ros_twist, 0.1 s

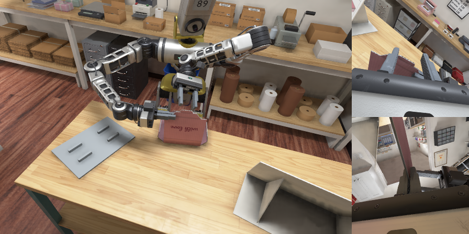R 488 -15 181, -4 100 0, -100 -4 1, 2. L 474 38 241, 94 12 -32, 21 -93 29, 49. Base. Camera 1106 27 750, -73 -4 -68, -11 99 7

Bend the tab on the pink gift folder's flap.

right_twist: {linear: {x: 0.000, y: 0.000, z: 0.000}, angular: {x: 0.00, y: 0.00, z: 0.00}}
right_gripper: {position: 0.000}
left_twist: {linear: {x: 0.005, y: -0.001, z: 0.016}, angular: {x: -0.53, y: 0.46, z: 0.17}}
left_gripper: {position: 0.049}
cmd_vel: {linear: {x: 0.000, y: 0.000}, angular: {z: 0.00}}
